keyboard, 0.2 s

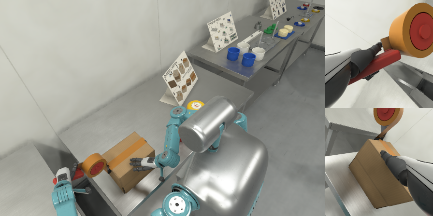R -114 998 544, -8 100 4, -90 -9 42, 31, tips 55 104 74, 27 143 97, 4 156 99. L -467 875 439, -30 93 21, 41 33 -85, 0, tips 66 -95 79, 21 -38 75, 4 -41 69. Base. Camera 1946, -3 70 72, 100 4 0

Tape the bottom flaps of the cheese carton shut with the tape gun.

R> x15 index 0 2 -3 middle 0 -2 2 L> d3 f4 w3 middle 1 0 -1
